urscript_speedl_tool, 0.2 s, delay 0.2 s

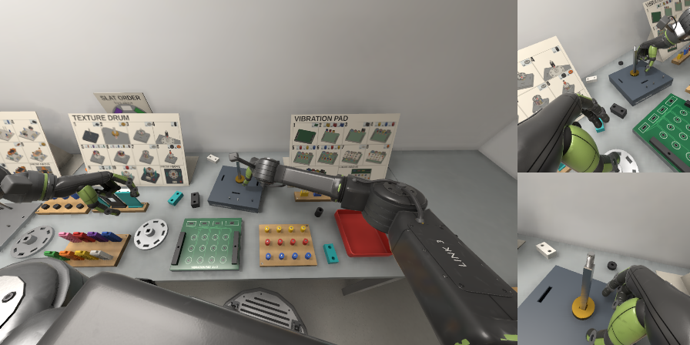R -47 537 451, -41 91 9, 19 0 98, 35, tips 15 12 125, 15 80 125, 6 43 74, -10 40 66, -21 39 59. L -372 413 254, 41 90 -14, -33 0 -94, 45, tips 15 -17 124, 24 -78 125, 6 -77 125, -10 -40 66, -21 -39 60. Base. Camera 611, 0 75 66, 100 0 0

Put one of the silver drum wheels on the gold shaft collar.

speedl(in_tool([-0.096, -0.052, -0.143, 0.05, 0.04, -0.13]), a=5) # right
rq_move(179) # right
set_thumb([-0.002, 0.019, 0.000]) # right
set_index([-0.002, -0.022, 0.000]) # right
set_middle([0.000, 0.000, 0.000]) # right
set_ring([0.000, 0.000, 0.000]) # right
set_little([0.000, 0.000, 0.000]) # right
speedl(in_tool([-0.056, 0.016, 0.104, -0.09, 0.02, 0.21]), a=5) # left
rq_move(129) # left
set_thumb([0.000, 0.000, 0.000]) # left
set_index([0.000, 0.000, 0.000]) # left
set_middle([0.000, 0.000, 0.000]) # left
set_ring([0.000, 0.000, 0.000]) # left
set_little([0.000, 0.000, 0.000]) # left
set_base([0.000, 0.000, 0.00])
